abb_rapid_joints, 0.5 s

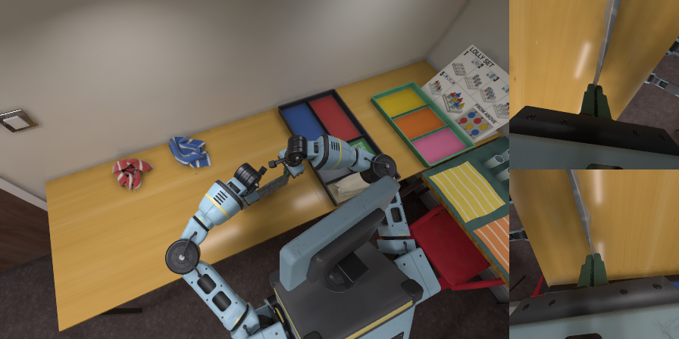R joints 139 21 -88 82 -80 97 -37, 567 -87 962, 5 1 -100, 99 16 5, 2. L joints 141 28 -90 94 -77 96 -15, 533 118 961, 5 1 -100, -99 -16 -5, 2. Torso joints 298. Base. Camera 179 275 1943, 41 -22 -89, -40 -92 4
T_ROB_R: MoveAbsJ [138.8,21.0,-88.0,82.4,-79.5,97.3,-36.9], vmax, fine, tool0;
T_ROB_R: g_MoveTo 2.4;
T_ROB_L: MoveAbsJ [141.4,28.2,-90.3,93.9,-77.2,96.3,-14.6], vmax, fine, tool0;
T_ROB_L: g_MoveTo 2.4;
Set_torso [298.3];
Set_base [0.0,0.0,0.0];

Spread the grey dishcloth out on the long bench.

T_ROB_R: MoveAbsJ [138.2,18.8,-87.1,81.1,-81.3,95.4,-43.6], vmax, fine, tool0;
T_ROB_R: g_MoveTo 0.0;
T_ROB_L: MoveAbsJ [142.8,30.5,-90.9,99.9,-78.0,96.2,-3.7], vmax, fine, tool0;
T_ROB_L: g_MoveTo 0.0;
